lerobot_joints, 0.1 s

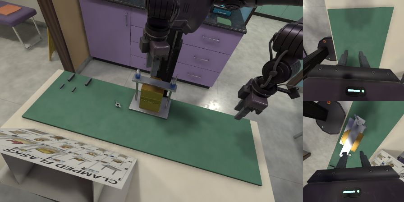R joints 143 5 -132 106 -42 41 -114, 440 -16 1109, 0 0 -100, 84 54 0, 39. L joints 125 60 -131 107 -76 13 35, 455 336 1024, 0 0 -100, 99 -11 0, 34. Torso joints 790. Base. Camera 873 47 1466, -63 -6 -77, -24 96 12
{"right_j1.pos": 142.7, "right_j2.pos": 5.4, "right_j3.pos": -131.8, "right_j4.pos": 106.4, "right_j5.pos": -41.9, "right_j6.pos": 41.1, "right_j7.pos": -113.5, "right_grip.pos": 35, "left_j1.pos": 125.0, "left_j2.pos": 60.5, "left_j3.pos": -131.4, "left_j4.pos": 106.6, "left_j5.pos": -75.7, "left_j6.pos": 12.7, "left_j7.pos": 35.1, "left_grip.pos": 31, "t1.pos": 790.4, "forward.pos": 0.0, "left.pos": 0.0, "turn_left.pos": 0.0}

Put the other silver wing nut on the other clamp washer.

{"right_j1.pos": 140.2, "right_j2.pos": 10.9, "right_j3.pos": -131.1, "right_j4.pos": 107.3, "right_j5.pos": -48.1, "right_j6.pos": 38.7, "right_j7.pos": -104.9, "right_grip.pos": 35, "left_j1.pos": 124.9, "left_j2.pos": 60.6, "left_j3.pos": -131.5, "left_j4.pos": 106.6, "left_j5.pos": -75.7, "left_j6.pos": 12.6, "left_j7.pos": 35.1, "left_grip.pos": 31, "t1.pos": 791.1, "forward.pos": -0.1, "left.pos": 0.1, "turn_left.pos": 0.0}
